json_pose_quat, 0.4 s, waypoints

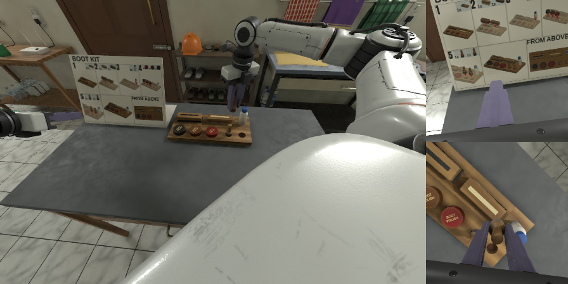R 471 -452 925, 8 -2 -100, -19 -98 0, 29. L 769 65 954, 59 -60 -54, -71 -70 0, 0. Base. Head -40 49. Camera 130 -50 1278, 51 -42 -75, -64 -77 0
{"right": {"position": [0.471, -0.452, 0.925], "rotation": [0.005, 0.994, -0.096, 0.042], "gripper": 0.029}, "left": {"position": [0.769, 0.065, 0.954], "rotation": [0.188, 0.809, -0.338, 0.443], "gripper": 0.000}, "base": [0.000, 0.000, 0.000], "head": [-0.698, 0.849]}

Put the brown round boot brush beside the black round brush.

{"right": {"position": [0.410, -0.439, 0.915], "rotation": [0.003, 0.995, -0.096, 0.038], "gripper": 0.024}, "left": {"rotation": [0.187, 0.809, -0.338, 0.443]}, "head": [-0.697, 0.850]}
